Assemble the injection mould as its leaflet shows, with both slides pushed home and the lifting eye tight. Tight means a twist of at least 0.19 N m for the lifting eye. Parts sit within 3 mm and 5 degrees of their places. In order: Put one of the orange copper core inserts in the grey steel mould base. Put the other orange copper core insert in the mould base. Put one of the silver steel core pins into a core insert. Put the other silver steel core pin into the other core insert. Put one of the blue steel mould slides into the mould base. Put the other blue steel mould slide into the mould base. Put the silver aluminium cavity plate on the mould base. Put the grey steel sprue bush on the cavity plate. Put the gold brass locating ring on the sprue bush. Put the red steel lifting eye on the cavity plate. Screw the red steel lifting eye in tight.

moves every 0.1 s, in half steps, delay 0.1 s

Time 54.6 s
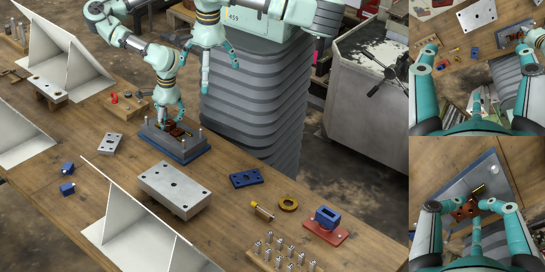C538 R473787635497600499531502595030t500471646i510506642m476514646e420710675 L506698573500600500418500557142t500582647i571459647m429459647e575652565

hold
R501498502
Rt499516494i498499499
hold
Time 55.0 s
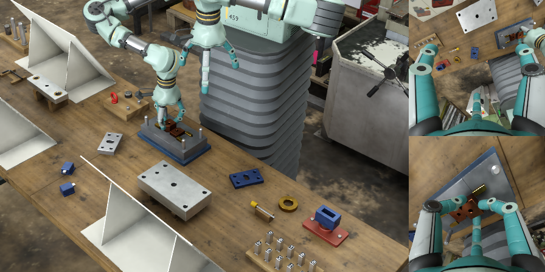C538 R473787635497600499531502595030t500471646i510506642m476514646e420710675 L506698573500600500418500557142t500582647i571459647m429459647e575652565

hold
R501498502
R501500502
R502502503
R502504503
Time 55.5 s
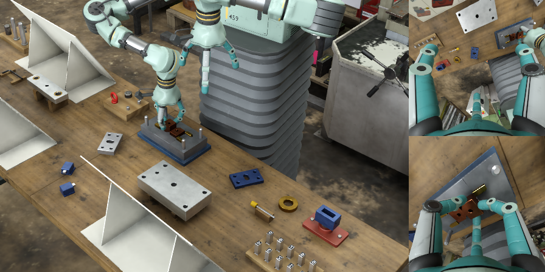C538 R473787635497600499531502595030t500471646i510505641m475514646e420710675 L506698573500600500418500557142t500582647i571459647m429459647e575652565

R502506503
R501506504
R498508504
R497508502
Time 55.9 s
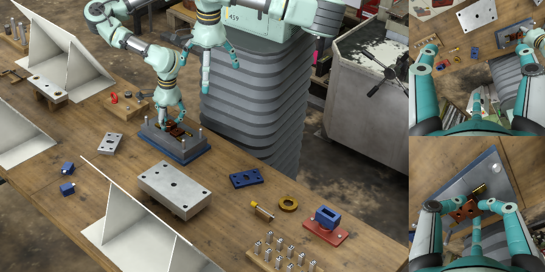C538 R473788635497600499531502595030t500471646i510505642m475514646e420711675 L506698573500600500418500557142t500582647i571459647m429459647e575652565

hold
Rt499517493
hold
hold
R498500501t500509497i499500499m509491496
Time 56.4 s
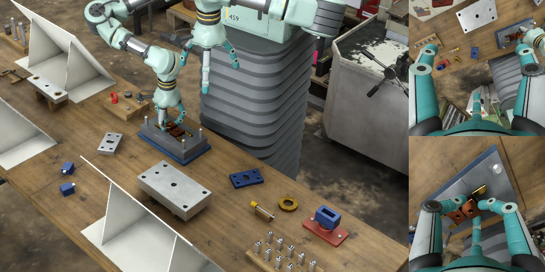C538 R473789635497600499531502595030t500471646i510505642m475514646e420711676 L506698573500600500418500557142t500582647i571459647m429459647e575652565

Rt500499500i500499500m501500500
Rt500498500i502501500m499500500
Rt500497500i503501500m498500500
Rt500497500i504502501m497501500
